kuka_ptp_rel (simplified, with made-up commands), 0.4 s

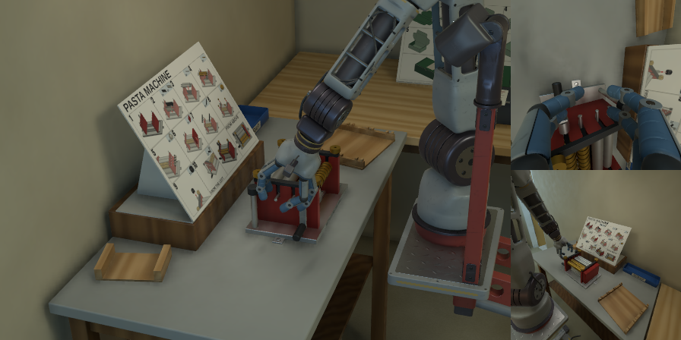R joints -39 -1 142 -45 24 78, 663 191 116, 45 0 -89, 89 0 45, 32, tips 19 -24 146, 18 24 147, -18 25 147, -18 -54 146. Torso joints 302. Base. Camera 143 1614 976, 33 -82 -46, -94 -35 -5

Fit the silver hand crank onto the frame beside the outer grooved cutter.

PTP_REL {A1 -1.00, A2 -4.84, A3 -4.78, A4 10.97, A5 7.96, A6 -11.59}
GRIP(32.3)
